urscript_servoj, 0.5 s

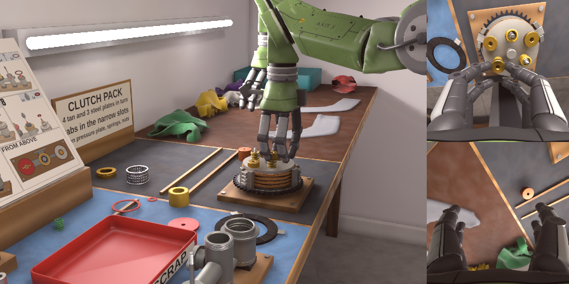R joints 22 -30 78 63 123 144 49, 415 -337 141, 0 0 -100, 63 78 0, 126, tips 18 -74 147, 18 74 146, -18 74 146, -18 -74 147. L joints -40 -44 95 47 42 -121 156, 343 -25 103, 0 0 -100, -27 -96 0, 20, tips 18 18 147, 18 -18 147, -18 -15 146, -18 16 146. Torso joints 782. Base. Camera 247 833 391, 25 -92 -29, -96 -26 -1
servoj([0.3922, -0.5287, 1.3608, 1.1075, 2.1439, 2.5179, 0.8600]) # right
rq_move(0) # right
set_thumb([0.018, -0.074, 0.147]) # right
set_index([0.018, 0.074, 0.146]) # right
set_middle([-0.018, 0.074, 0.146]) # right
set_ring([-0.018, -0.074, 0.147]) # right
servoj([-0.6999, -0.7651, 1.6516, 0.8206, 0.7264, -2.1145, 2.7280]) # left
rq_move(215) # left
set_thumb([0.018, 0.018, 0.147]) # left
set_index([0.018, -0.018, 0.147]) # left
set_middle([-0.018, -0.015, 0.146]) # left
set_ring([-0.018, 0.016, 0.146]) # left
set_torso([0.782])
set_base([0.000, 0.000, 0.0000])

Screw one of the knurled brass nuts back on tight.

servoj([0.3924, -0.5278, 1.3602, 1.1069, 2.1442, 2.5176, 0.8601]) # right
set_middle([-0.018, 0.073, 0.147]) # right
servoj([-0.6527, -0.6970, 1.5168, 0.9438, 0.7713, -2.1987, 1.6775]) # left
rq_move(250) # left
set_thumb([0.018, 0.001, 0.140]) # left
set_index([0.018, 0.005, 0.137]) # left
set_middle([-0.018, 0.005, 0.137]) # left
set_ring([-0.018, -0.004, 0.137]) # left
set_base([0.000, 0.000, 0.0001])
